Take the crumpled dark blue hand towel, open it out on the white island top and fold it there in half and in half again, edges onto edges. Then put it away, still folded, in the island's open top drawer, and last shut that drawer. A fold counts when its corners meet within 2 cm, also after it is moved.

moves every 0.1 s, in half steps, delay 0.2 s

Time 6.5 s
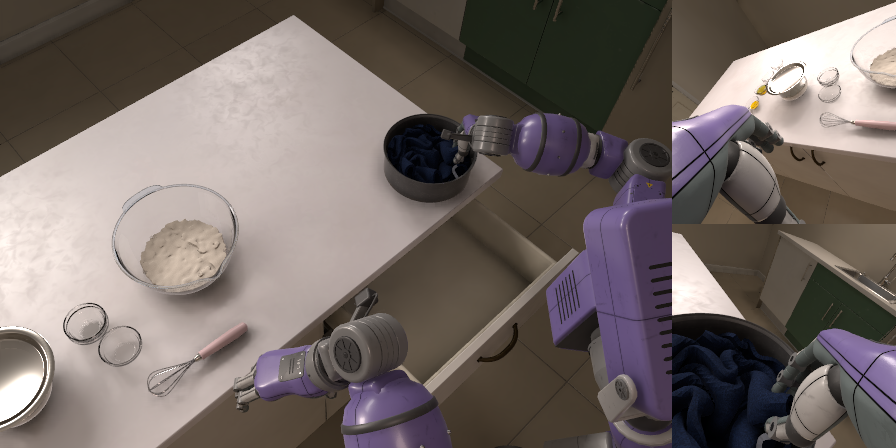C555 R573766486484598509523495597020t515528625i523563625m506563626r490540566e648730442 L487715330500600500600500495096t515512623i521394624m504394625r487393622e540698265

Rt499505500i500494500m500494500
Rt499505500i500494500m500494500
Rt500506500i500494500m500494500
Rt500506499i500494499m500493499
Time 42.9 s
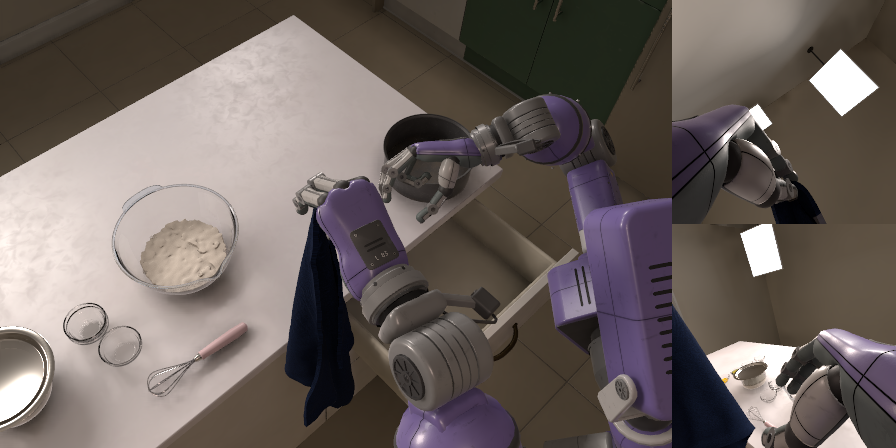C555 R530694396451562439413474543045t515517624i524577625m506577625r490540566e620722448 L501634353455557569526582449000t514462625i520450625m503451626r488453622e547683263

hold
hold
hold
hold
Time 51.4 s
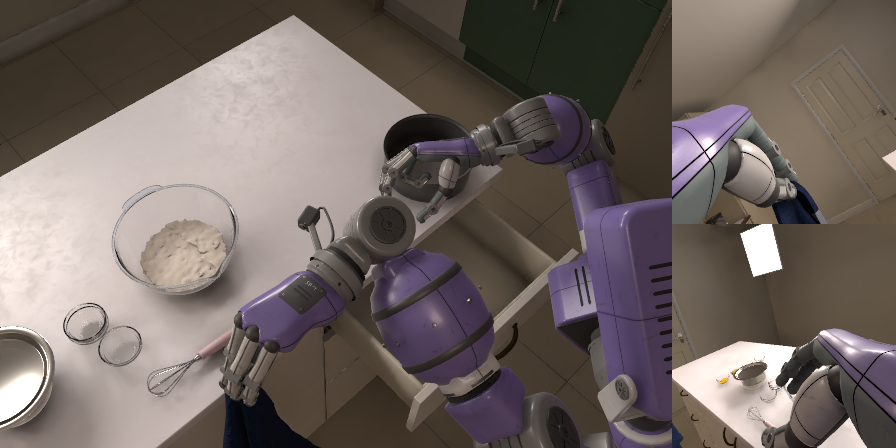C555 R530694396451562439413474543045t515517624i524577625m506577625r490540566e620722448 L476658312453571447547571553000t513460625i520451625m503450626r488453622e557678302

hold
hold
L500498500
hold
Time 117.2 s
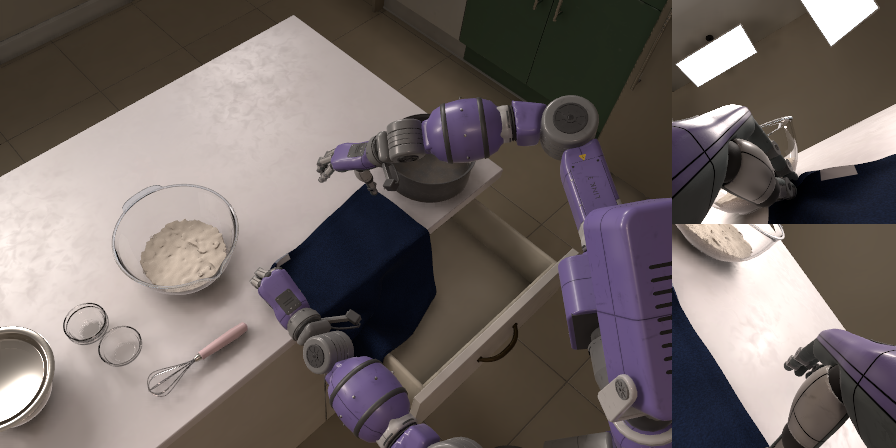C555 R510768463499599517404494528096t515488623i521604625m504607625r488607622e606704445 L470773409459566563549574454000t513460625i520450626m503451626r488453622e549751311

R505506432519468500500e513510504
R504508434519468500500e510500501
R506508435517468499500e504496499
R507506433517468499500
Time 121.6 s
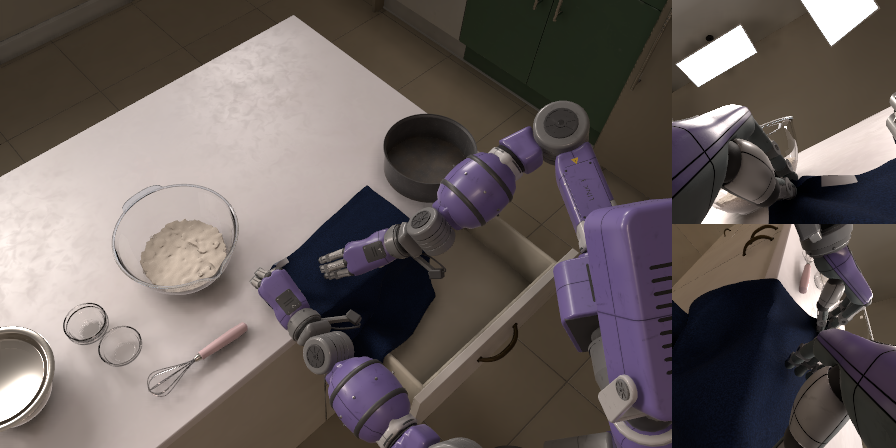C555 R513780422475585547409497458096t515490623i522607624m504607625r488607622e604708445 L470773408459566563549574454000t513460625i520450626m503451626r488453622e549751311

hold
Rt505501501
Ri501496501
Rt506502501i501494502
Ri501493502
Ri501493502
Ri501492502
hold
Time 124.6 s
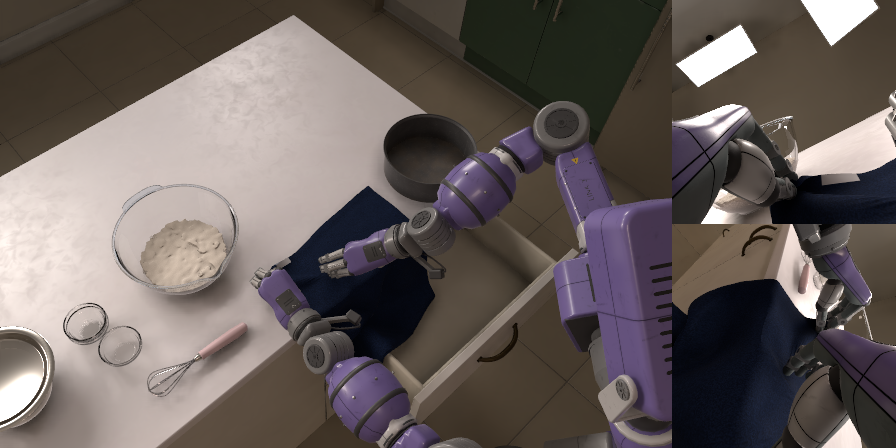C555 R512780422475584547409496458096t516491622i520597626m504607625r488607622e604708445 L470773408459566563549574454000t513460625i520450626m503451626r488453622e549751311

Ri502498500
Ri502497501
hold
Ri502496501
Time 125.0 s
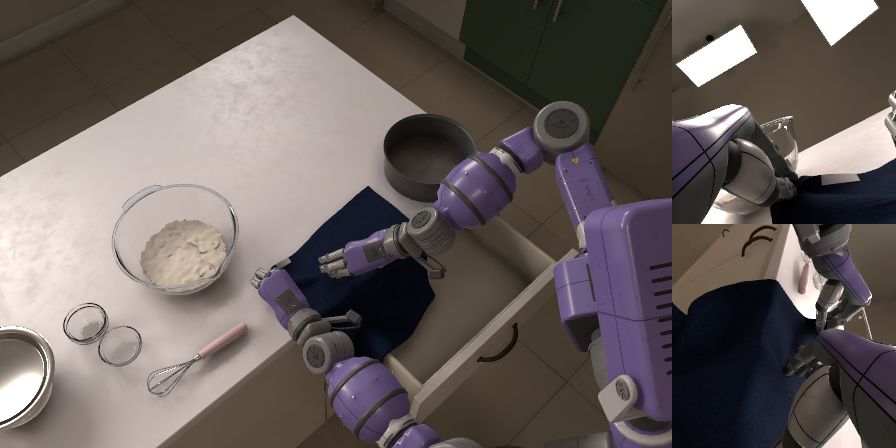C555 R512780422475585547409496458096t516491622i521597626m504607625r488607622e605708445 L470773408459566563549574454000t513460625i520450626m503451626r488453622e549751311

hold
Ri502497501
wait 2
Ri503499500
Ri503500499
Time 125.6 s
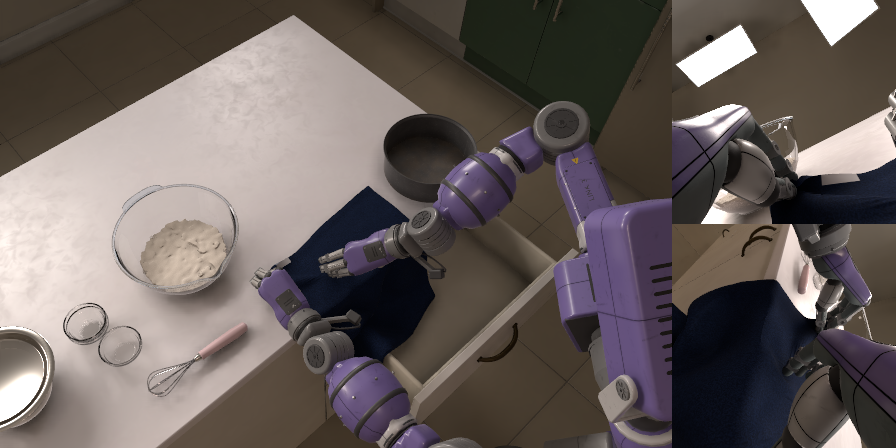C555 R513780422475584547409496458095t516491622i521597627m504607625r488607622e605708445 L470773408459566563549574454000t513460625i520450626m503451626r488453622e549751311

Ri503501499
hold
hold
Ri502498501
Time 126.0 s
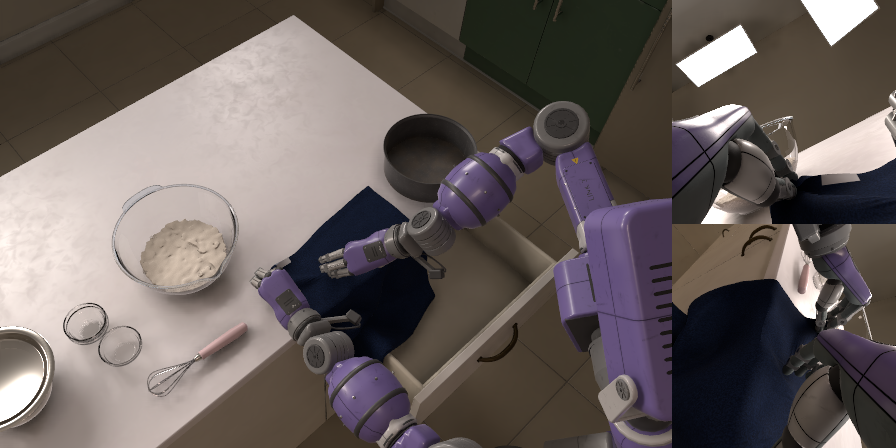C555 R513780422475584547409496458096t516491622i521598626m504607625r488607622e605708445 L470773408459566563549574454000t513460625i520450626m503451626r488453622e549751311

hold
Ri501497501
Ri501496501
hold
Ri501496501
hold
Ri501495501
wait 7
Ri502495501
hold
hold
hold
hold
Ri501495501
hold
hold
hold
hold
hold
Lt504479491i499512495m501504497r499496501
Lt502501498i501490502m501487500r498482502
Lt502524500i501476501m500471501r499470502
Lt502532500i501468499m500468500r500471500
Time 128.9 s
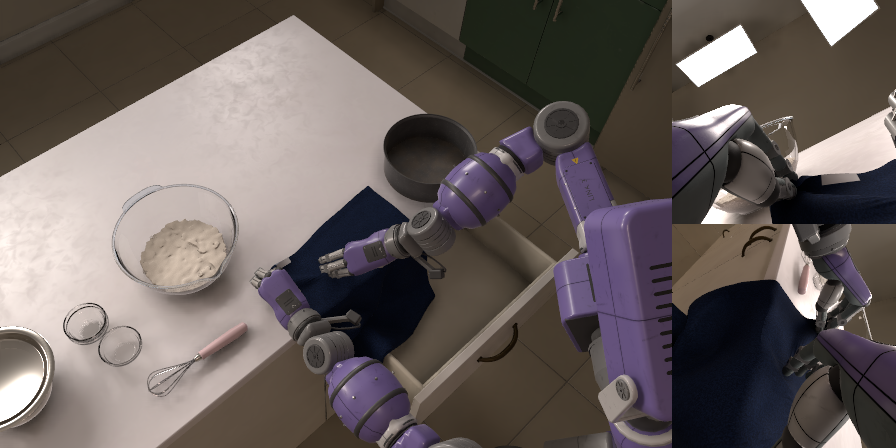C555 R512780422475585547409496458095t516491622i521597626m504607625r488607622e605708445 L470773408459566563549574454000t513460625i520450626m503450626r487452622e549751311

Lt501530500i500471498m501478499r501483498
Lt500515499i500485498m501489498r502491498
Lt500504500i500496500r501494498
hold
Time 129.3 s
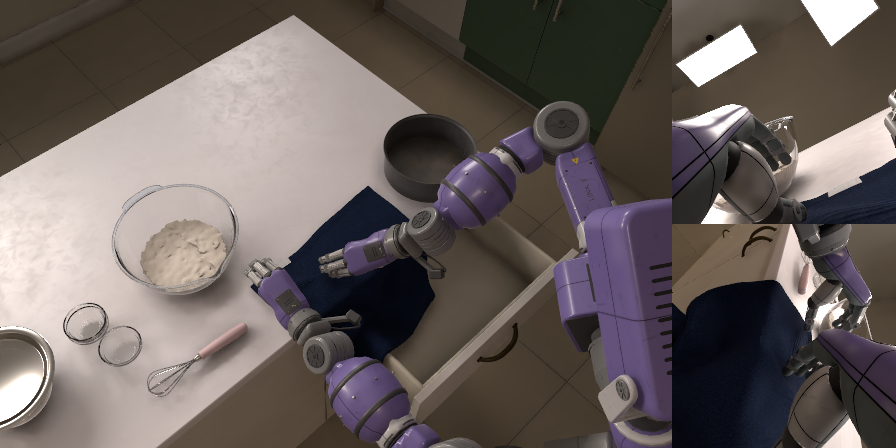C555 R512780422475585547409496458095t516491622i521597626m504607625r488607622e605708445 L470773408459566563549574454052t515486625i521420626m503419626r486421623e549751311

Li500501500
Lr500499500
hold
hold
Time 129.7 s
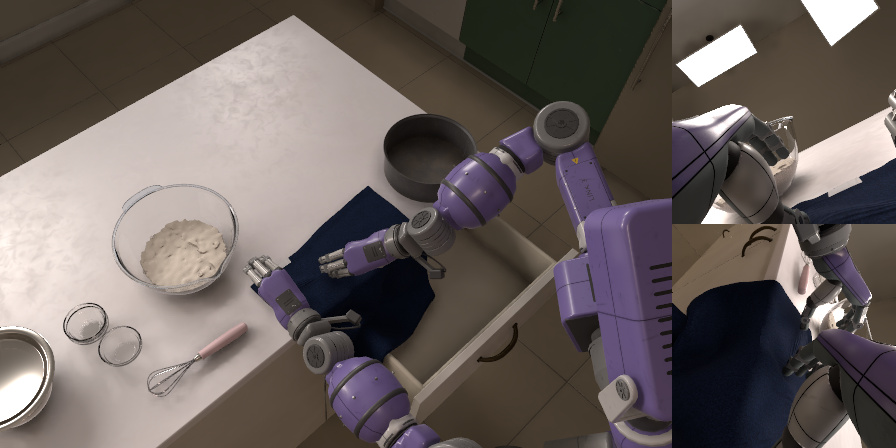C555 R512780422475585547409496458095t516491622i521597626m504607625r488607622e605708445 L470773408459566563549574454060t515491625i521416625m504415625r487415621e549751311

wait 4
L502486494501500496500
L509462486501500490500
R494510513501502498500 L517446474500502487500
R483510528504504499500 L523444467500502485500
R472510542506506502500 L525448462501504484500
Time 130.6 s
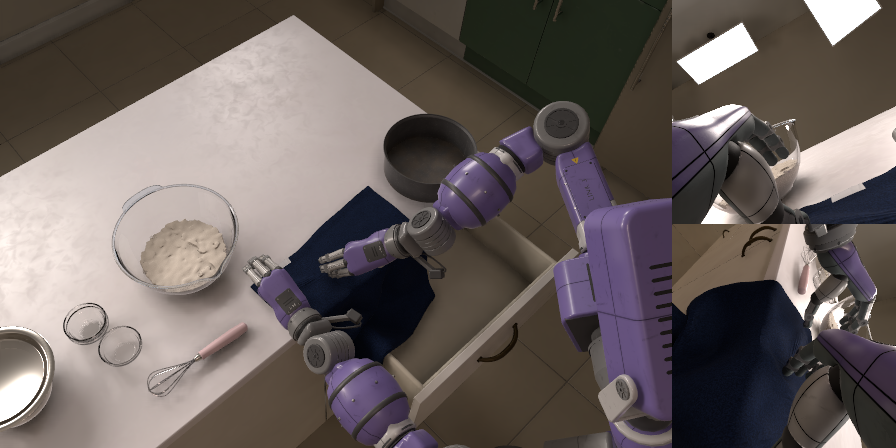C555 R512780422474585547409496458095t516491622i521596626m504607625r488607622e605708445 L471769407461567563551573454060t515491625i521416625m504415625r488415621e546751306

R468510547506508502500 L530452457501506484500
R468510547506508502500 L535460448500506485500
R468510547506508500500 L540468441502506486500
R468510547506506500500i501499500 L541476437504508487500
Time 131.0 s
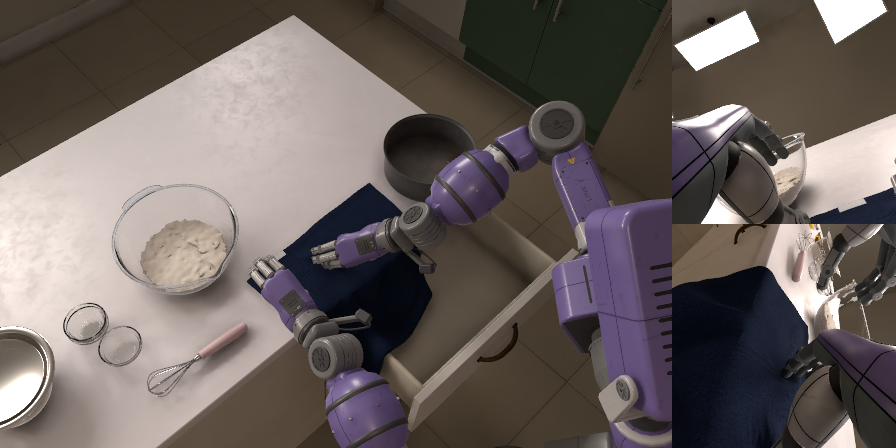C555 R508780428475583550408496461094t517491622i521594627m504607625r488607622e601707444 L477758399469570564557568453060t515491625i521416625m504415625r488415621e540748291

R468510547506506502500 L543484432504508489500
R470510543506504502500i501500500 L541490429505508491500
R469510545506504502500 L542494427506510489500
R467510544506502502500 L533498443505508491500
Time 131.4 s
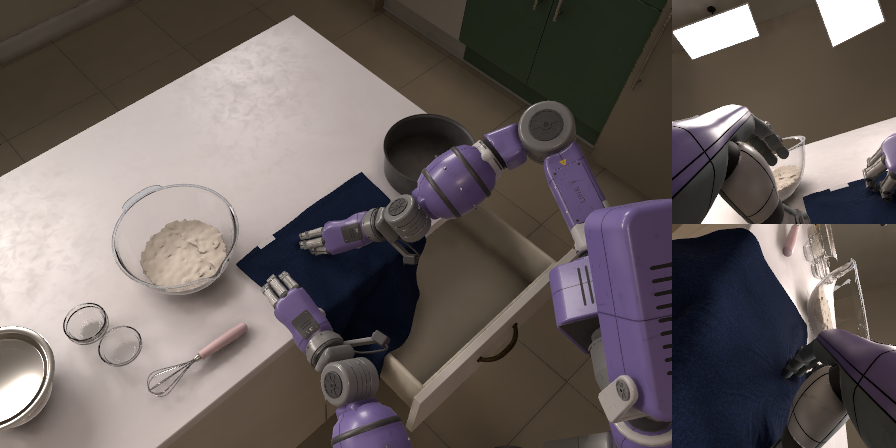C555 R501780436476580554407496465094t517491622i521593627m504607625r488607622e596705443 L486752386478571567561563452060t515491625i521416625m504415625r488415621e538748274

R467508544506502502500 L515500473
R468508547506502502500
R468510547506504502500i501500500
R467510544506504502500
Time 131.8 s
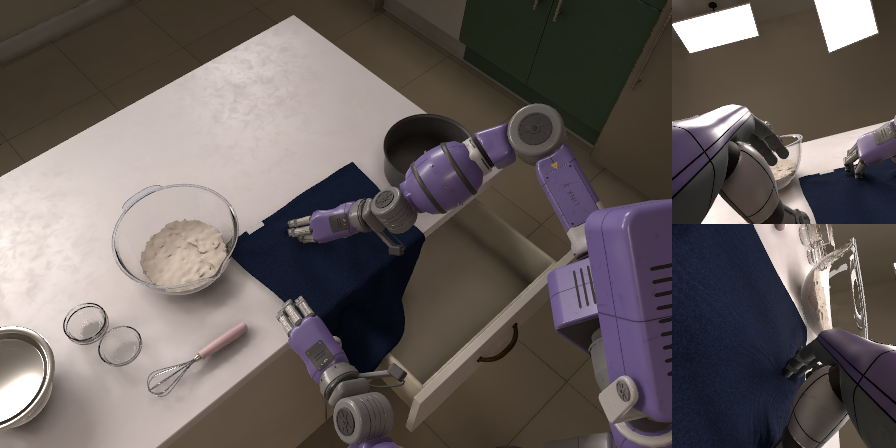C555 R495780444475578558406496466094t517491622i521594627m504607625r488607622e591704441 L493751375485570570562562451060t515491625i521416625m504415625r488415621e539749260

R468508542506502502500
R477508535506502502500
hold
R497508510
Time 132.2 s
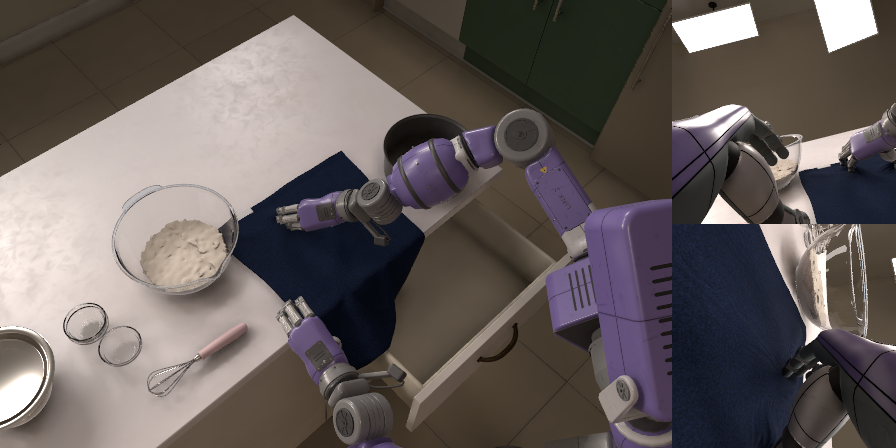C555 R488780452475575561406496468095t516491622i521595626m504607625r488607622e586705438 L493751375485570570562562451060t515491625i521416625m504415625r488415621e539748260

hold
hold
R501508504
hold
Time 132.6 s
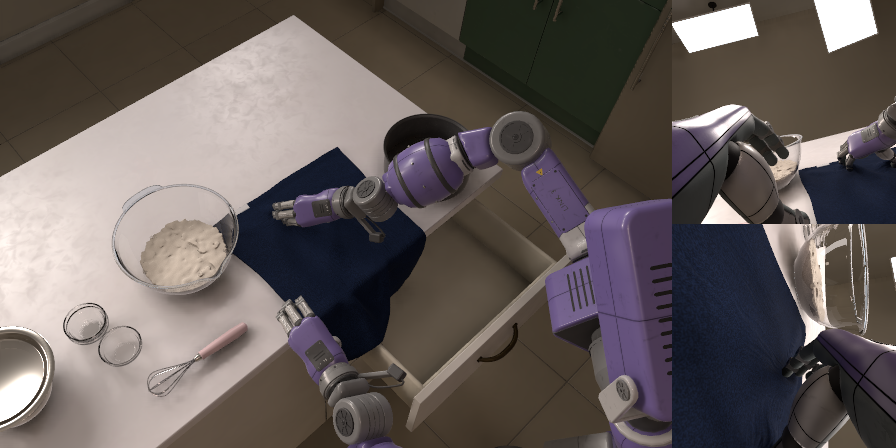C555 R487780454475574563405495468095t516491622i521595626m504607625r488607622e584705438 L493751375485570570562562451060t515491625i521416625m504415625r488415621e539748260

L497502503
Ri501499500
Ri501498500 L497502501
Ri501498501
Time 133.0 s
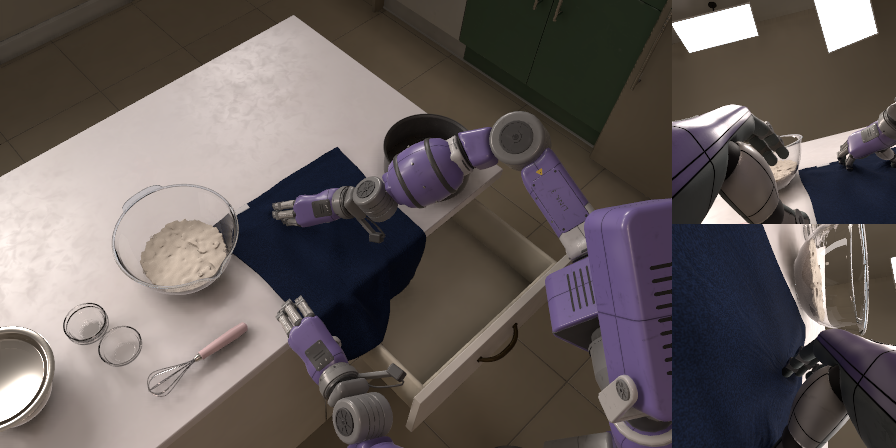C555 R487780454475574563405495468095t516491622i521595626m504607625r488607622e584705438 L493751375485570570562562451060t515491625i521416625m504415625r488415621e539748260

hold
hold
hold
hold
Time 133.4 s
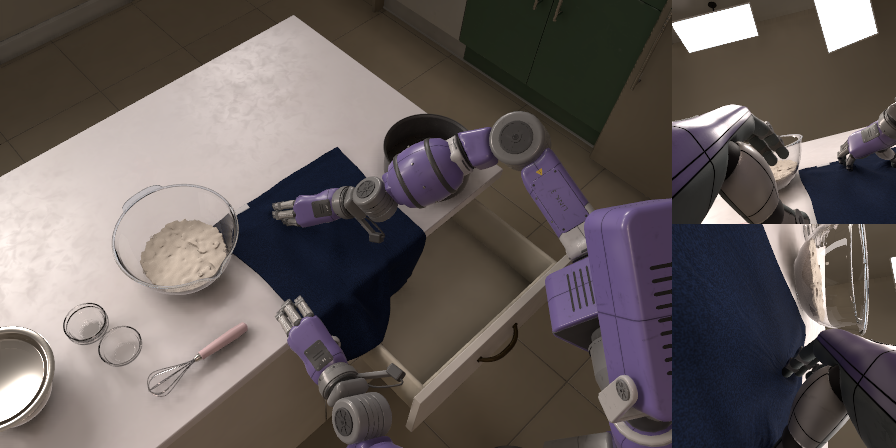C555 R487780454475574563405495468094t516491622i521594627m504607625r488607622e584705438 L493751375485570570562562451060t515491625i521416625m504415625r488415621e539748260

Ri501499500
Ri501500500
Ri501501500
hold
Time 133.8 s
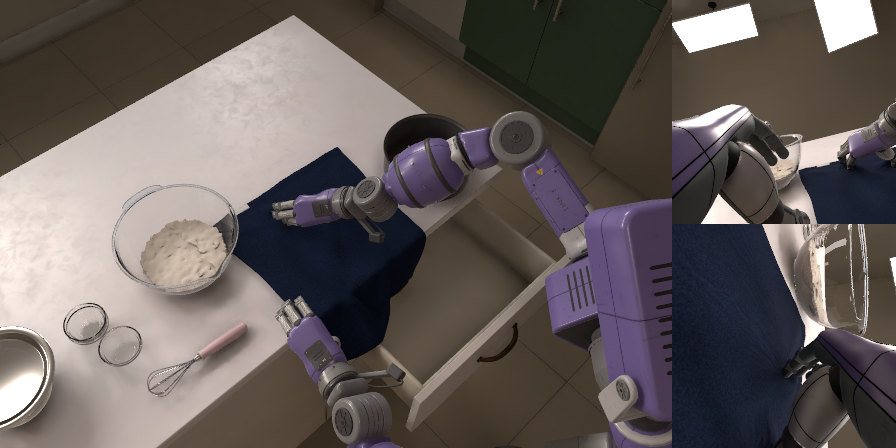C555 R487780454475574563405495468094t516491622i521594627m504607625r488607622e584705438 L493751375485570570562562451060t515491625i521416625m504415625r488415621e539748260

hold
Ri501501499
Ri501501499
Ri501501500
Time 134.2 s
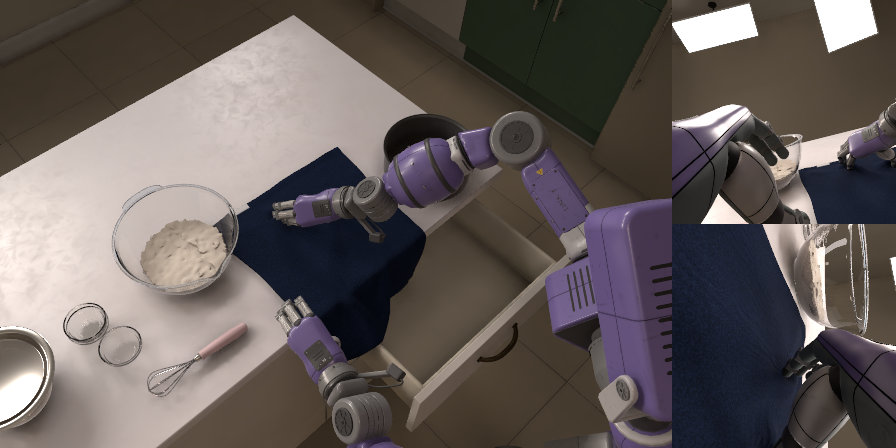C555 R487780454475574563405495468095t516491622i520595627m504607625r488607622e584705438 L493751375485570570562562451060t515491625i521416625m504415625r488415621e539748260

Ri501500501
Ri501499501
Ri501500500
Ri502502499
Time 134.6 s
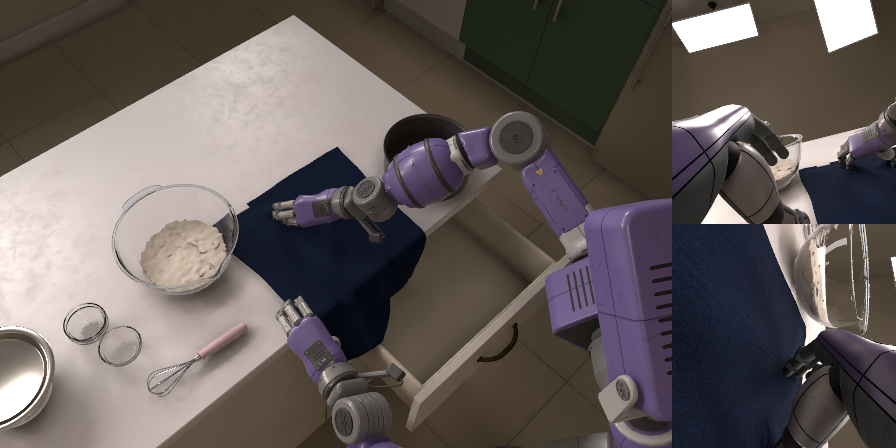C555 R487780454475574563405496468095t516491622i520596627m504607625r488607622e584705438 L493751375485570570562562451060t515491625i521416625m504415625r488415621e539748260

Ri502503499
hold
hold
hold
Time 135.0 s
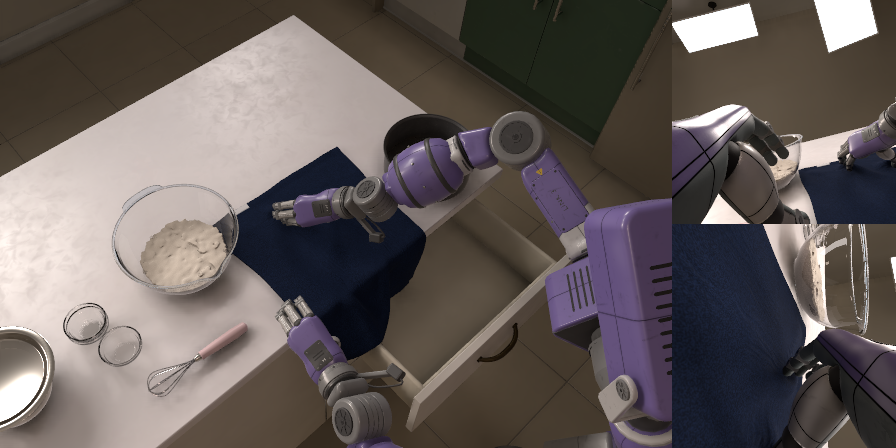C555 R487780454475574563405495468096t516491622i521597626m504607625r488607622e584705438 L493751375485570570562562451060t515491625i521416625m504415625r488415621e539748260

hold
Ri501500500
hold
Ri501499500
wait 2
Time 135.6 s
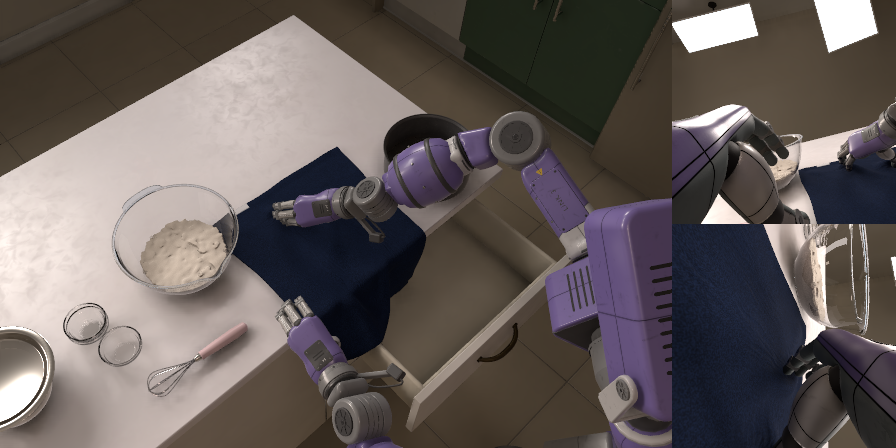C555 R487780454476574563405496468096t516491622i521598626m504607625r488607622e584705438 L493751375485570570562562451060t515491625i521416625m504415625r488415621e539748260

Ri501498501
Ri501497501
hold
Ri502496501
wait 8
Ri501497500
hold
hold
Ri501498501
Ri501497501
hold
Ri501496501
hold
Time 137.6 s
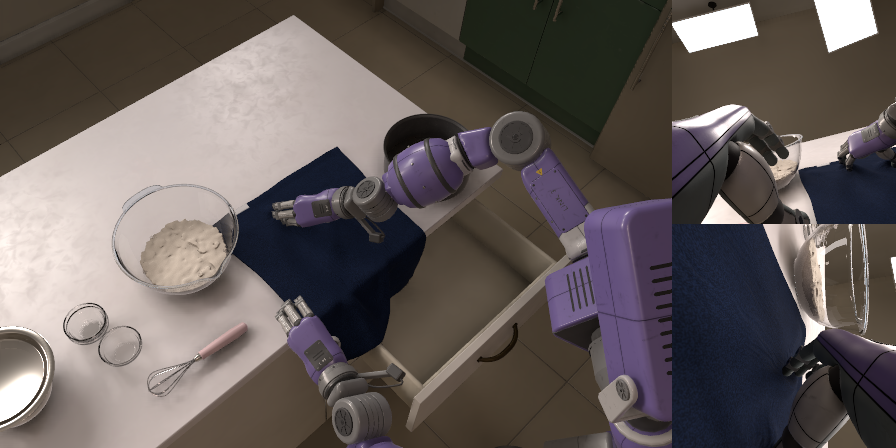C555 R487780454475574563405495468095t516491622i521596626m504607625r488607622e584705438 L493751375485570570562562451060t515491625i521416625m504415625r488415621e539748260

hold
hold
Ri500498500
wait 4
Ri502498500
Ri502498501
hold
hold
hold
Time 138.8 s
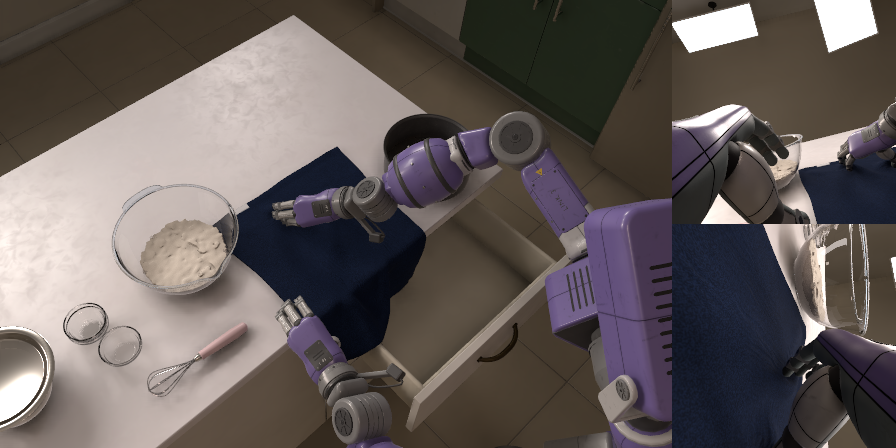C555 R487780454475574563405495468095t516491622i520595626m504607625r488607622e584705438 L492751375485570570562562451060t515491625i521416625m504415625r488415621e539748260

hold
Ri501499500
hold
Ri502500500
Ri502500500
Ri502501500
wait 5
Ri501501499
hold
Ri502502499
Ri502501500
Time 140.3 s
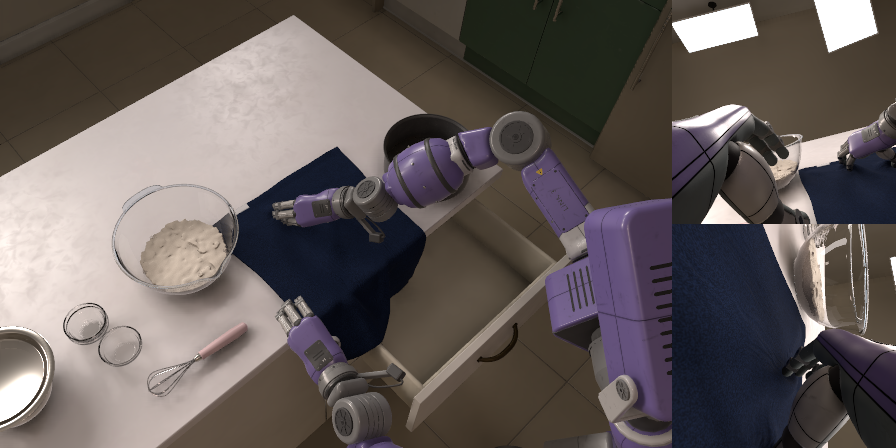C555 R487780454475574563405495468095t516491622i521596626m504607625r488607622e584705438 L493751375485570570562562451060t515491625i521416625m504415625r488415621e539748260

Ri501500501
Ri501499501
Ri501498501
hold
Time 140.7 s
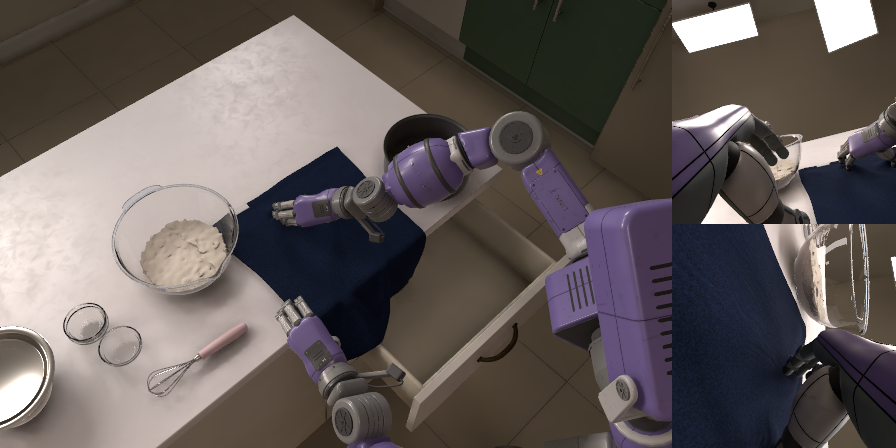C555 R487780454475574563405495468095t516491622i521597626m504607625r488607622e584705438 L493751375485570570562562451060t515491625i521416625m504415625r488415621e539748260

hold
hold
hold
hold
hold
hold
Ri501499500
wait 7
Ri501498500
hold
Ri501497501
hold
Ri501496501
hold
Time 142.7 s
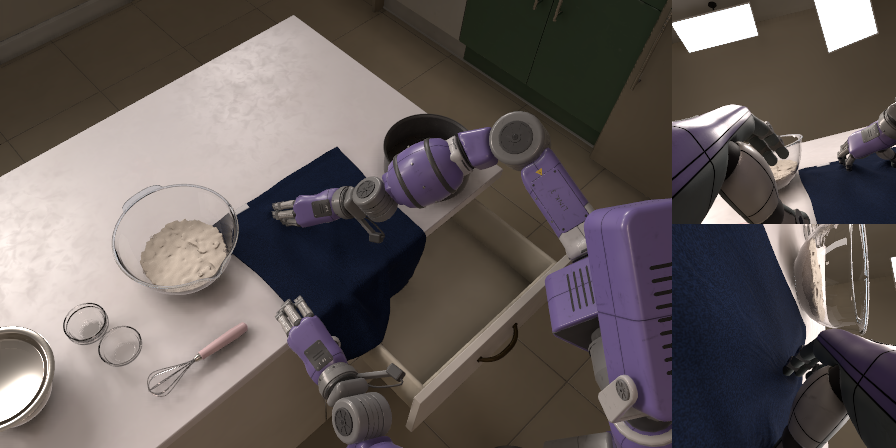C555 R487780454475574563405495468095t516491622i521597626m504607625r488607622e584705438 L492751375485570570562562451060t515491625i521416625m504415625r488415621e539748260

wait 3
R488508519503500499500
R475508534504500499500
R466508542506500502500
R465508544506500502500
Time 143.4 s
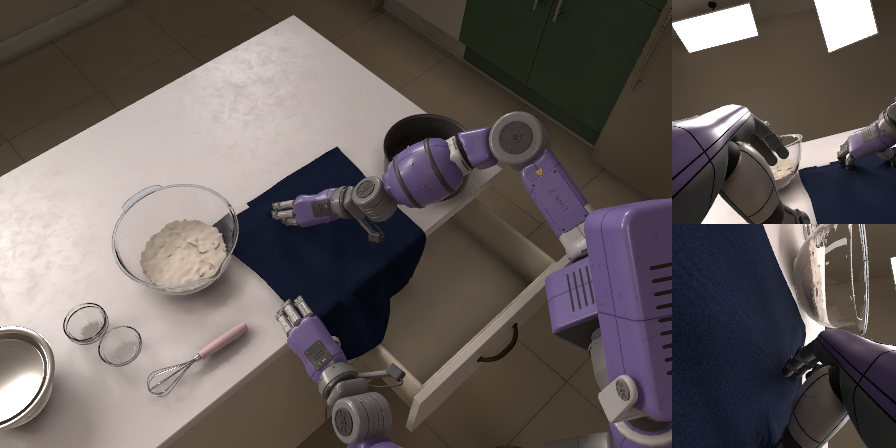C555 R486780455475574563405495468095t516491622i521595626m504607625r488607622e583705437 L493751375485570570562562451060t515491625i521416625m504415625r488415621e539748260

R465508544506500502500
R463508543506500502500
R464508541505500504500
R466508542505500504500
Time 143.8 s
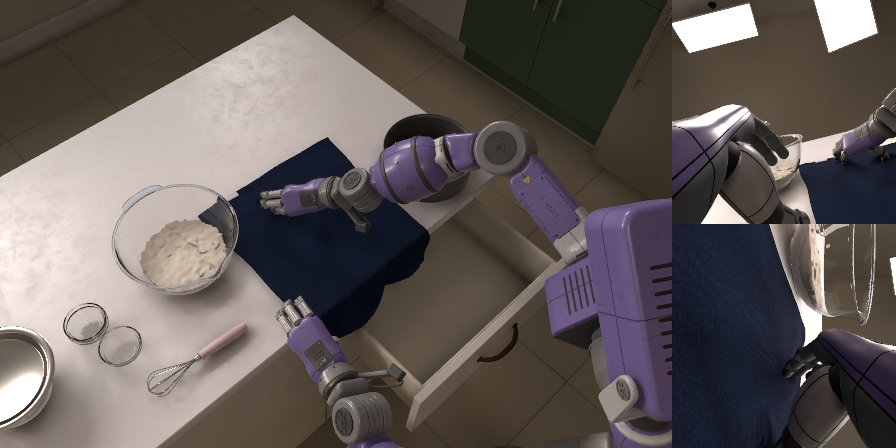C555 R479780463474571566405496468094t516491622i520594627m504607625r488607622e577707434 L493751375485570570562562451060t515491625i521416625m504415625r488415621e539748260

R465508544506500502500
R465508544506498502500i501500500
R463508543508498502500
R466508542506500502500
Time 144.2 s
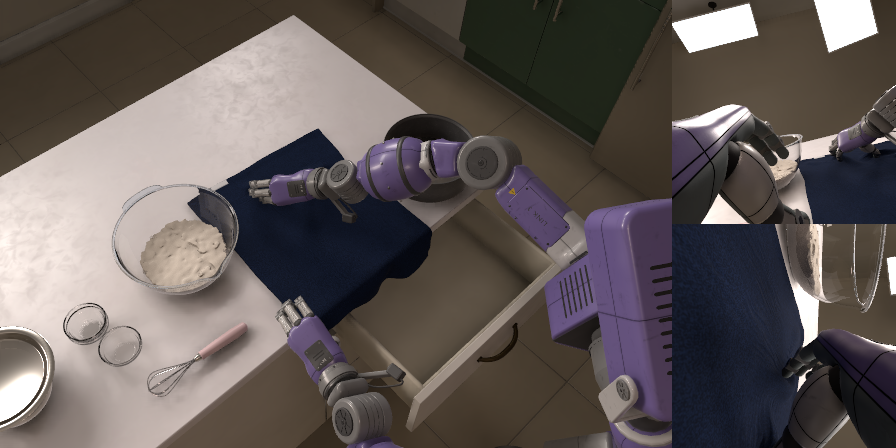C555 R472780471473568568406495468094t516491622i521594627m504607625r488607622e570711430 L493751375485570570562562451060t515491625i521416625m504415625r488415621e539748260

R465508544506502502500
R467506538505500504500
R474504521505498504500
R487504507
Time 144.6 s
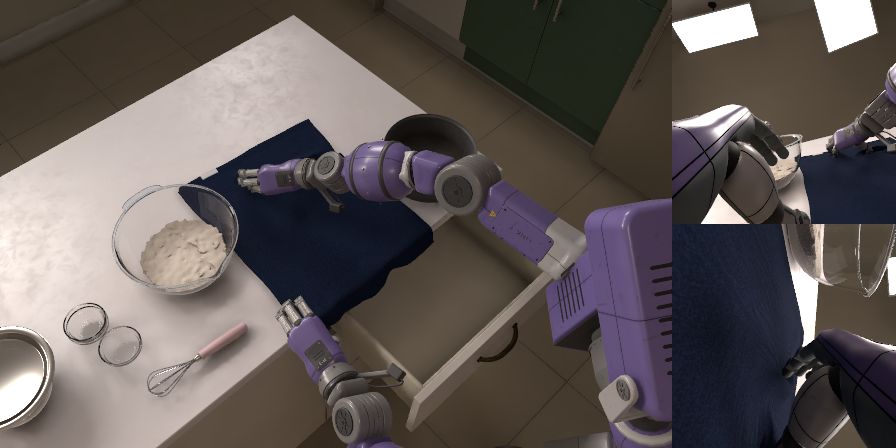C555 R465780479472565571406495467094t515491622i520594626m504607625r488607622e560719423 L493751375485570570562562451060t515491625i521416625m504415625r488415621e539748260

hold
hold
Ri502500500
R497504501
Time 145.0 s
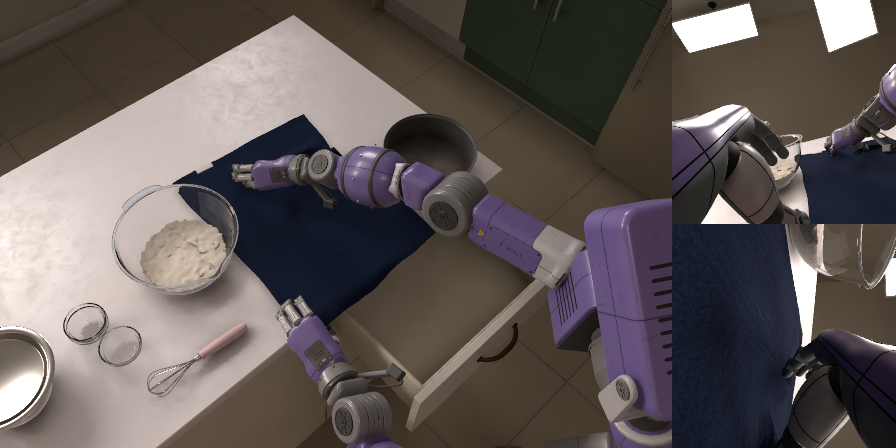C555 R462780482471563572406494467094t515491622i521594627m504607625r488607622e557726419 L493751375485570570562562451060t515491625i521416625m504415625r488415621e539748260

hold
hold
Ri501501500
Ri500501500
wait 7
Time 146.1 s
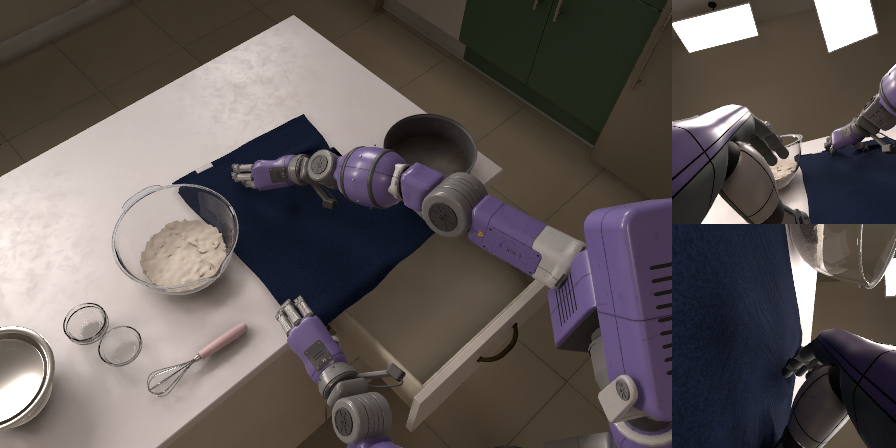C555 R462780482471562572406495467094t516491622i521594627m504607625r488607622e557726419 L492751375485570570562562451060t515491625i521416625m504415625r488415621e539748260

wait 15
Ri500500501
hold
hold
Ri500500499
Ri501502499
Ri501504498
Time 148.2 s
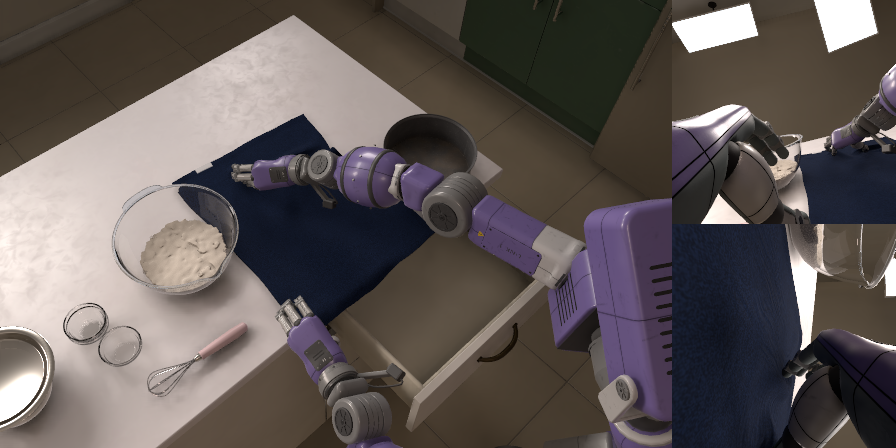C555 R462780482471562572406495467094t516491622i520595627m504607625r488607622e557726419 L492751375485570570562562451060t515491625i521416625m504415625r488415621e539748260

Ri501504499
hold
hold
Ri501500500
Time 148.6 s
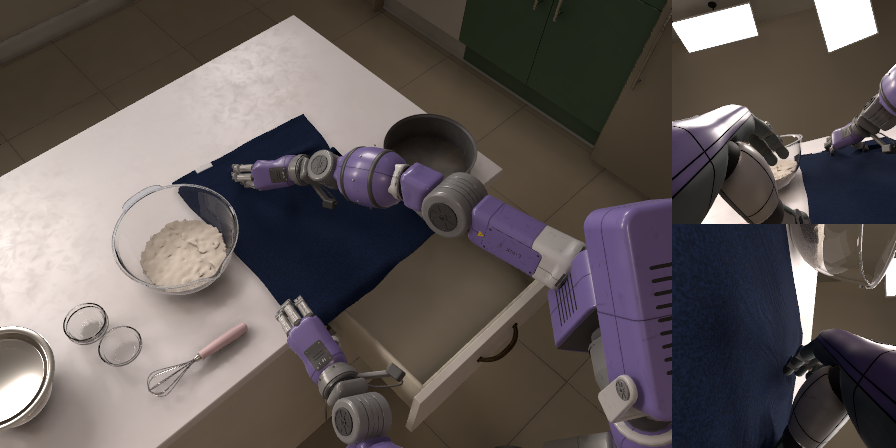C555 R462780482471562573406495467096t515491622i521599626m504607625r488607622e557726419 L492751375485570570562562451060t515491625i521416625m504415625r488415621e539748260

hold
Ri501499500
hold
Ri501498501
Ri501497501
hold
hold
Ri500497500
hold
hold
Ri501499501
Ri501498501
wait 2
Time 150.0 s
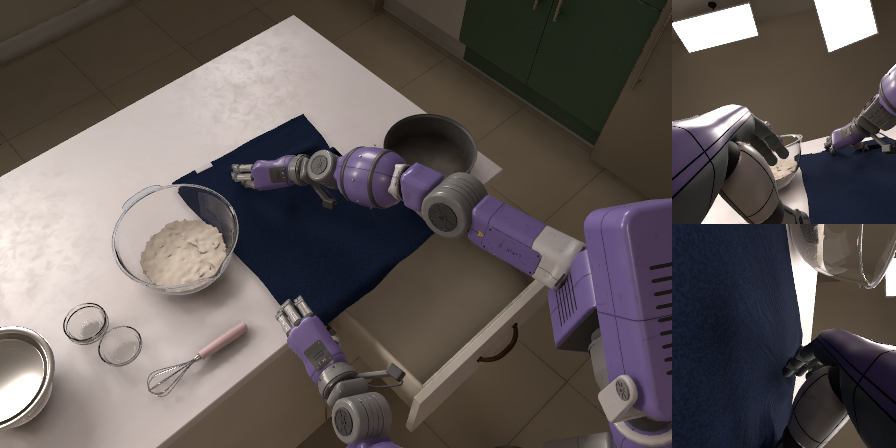C555 R462780482471562573406495467095t515491622i520595626m504607625r488607622e557726419 L492751375485570570562562451060t515491625i521416625m504415625r488415621e539748260

hold
Ri501499500
hold
Ri501500500
hold
hold
hold
hold
hold
hold
hold
hold
Ri501500500
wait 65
Ri501500500
Ri501500500
Ri500500501
hold
hold
Ri501500499
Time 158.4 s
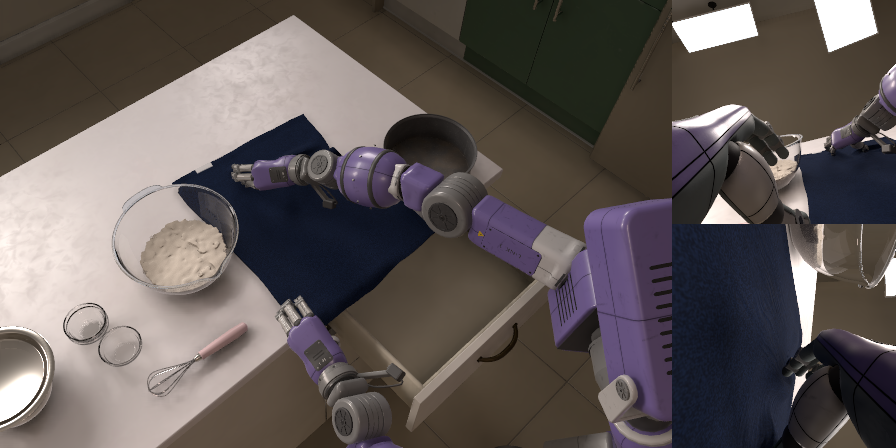C555 R462780482471562572406494467095t515491622i520596627m504607625r488607622e557726419 L492751375485570570562562451060t515491625i521416625m504415625r488415621e539748260

Ri501502499
Ri501505498
Ri501508497
Ri502510497
Ri502511496
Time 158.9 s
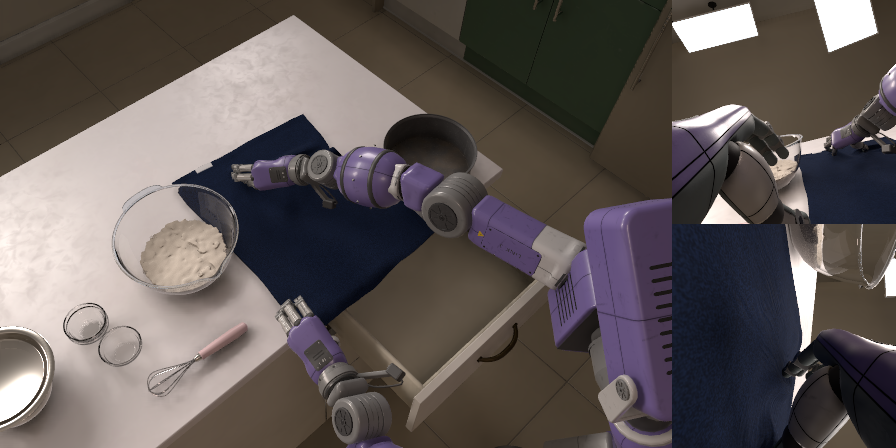C555 R462780482471562572406494467095t515491622i520595627m504607625r488607622e557726419 L492751375485570570562562451060t515491625i521416625m504415625r488415621e539748260

Ri502511496
Ri502510496
Ri501509496
hold
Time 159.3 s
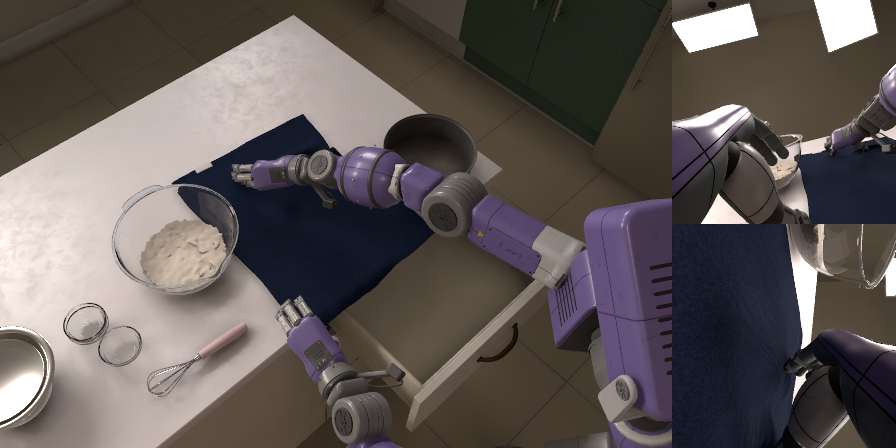C555 R462780482471562573406495467096t515491622i521603625m504607625r488607622e557726419 L492751375485570570562562451060t515491625i521416625m504415625r488415621e539748260

Ri501507497
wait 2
Ri500504498
hold
Ri500503499
Ri500503499
Ri500502499
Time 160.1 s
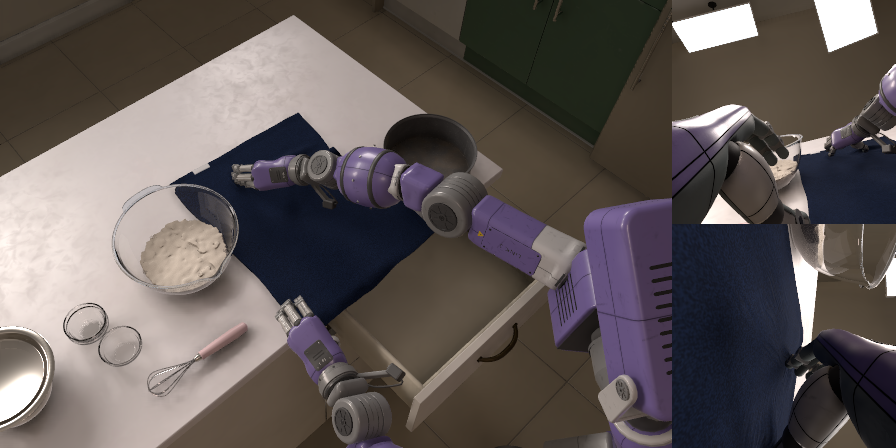C555 R462780482471562573406495467096t515492622i521607624m504607625r488607622e557726419 L492751375485570570562562451060t515491625i521416625m504415625r488415621e539748260

hold
Ri500498500
Ri500497501
hold
